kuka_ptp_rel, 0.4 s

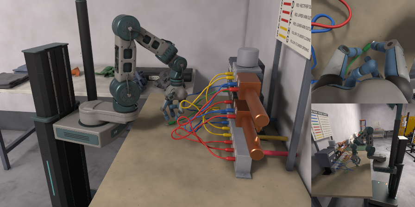R joints -2 -43 -3 137 0 48 -93, 401 178 46, -3 -2 -100, -74 67 0, 17, tips 0 -18 158, 41 0 158, 0 18 158, 23 0 98. Torso joints 555. Base. Camera 758 -962 601, -35 86 -38, 93 36 -2

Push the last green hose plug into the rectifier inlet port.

PTP_REL {A1 -0.15, A2 0.05, A3 0.49, A4 0.00, A5 0.00, A6 -0.47, A7 0.10}
